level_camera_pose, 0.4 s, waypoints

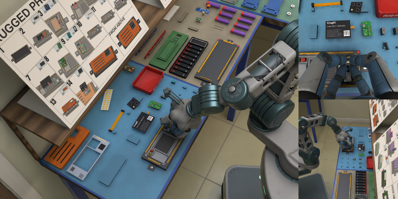R 2 1015 630, -42 87 26, 89 35 28, 14, tips 0 -17 158, 16 0 157, 0 16 157, -16 0 157. Base. Camera 1061, -6 81 58, 100 8 0
R501754408458587526589535528014t500500500i500500500m500500500r500500500 B500500500

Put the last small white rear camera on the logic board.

R501754407458587526589535528005t500505500i496500500m500496500r504500500
